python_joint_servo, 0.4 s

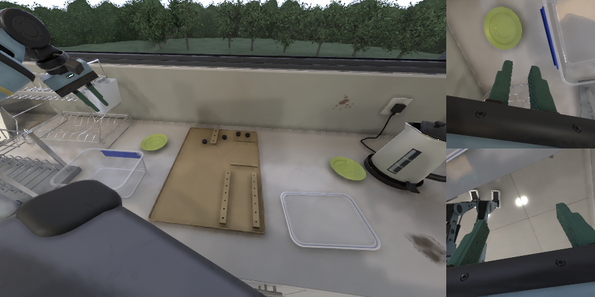R joints 123 79 -73 123 107 -111 36, 354 -382 1107, 0 0 -100, 20 -98 -1, 90. L joints 135 91 -86 88 93 -102 -104, 402 616 1121, 25 -6 -97, -94 21 -26, 22. Torso joints 439. Base. Head 26 43. Camera 170 36 1355, 65 33 -68, 45 -90 0
right.servo_j([2.142, 1.381, -1.273, 2.155, 1.873, -1.933, 0.632])
right.gripper.move(0.090)
left.servo_j([2.362, 1.585, -1.496, 1.544, 1.621, -1.783, -1.808])
left.gripper.move(0.022)
torso.move(0.439)
base.move(0.000, 0.000, 0.000)
head.move(0.461, 0.751)

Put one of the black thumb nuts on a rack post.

right.servo_j([2.141, 1.383, -1.274, 2.152, 1.871, -1.933, 0.627])
left.servo_j([2.362, 1.585, -1.495, 1.548, 1.621, -1.783, -1.804])
base.move(0.001, -0.003, -0.043)
head.move(0.463, 0.752)
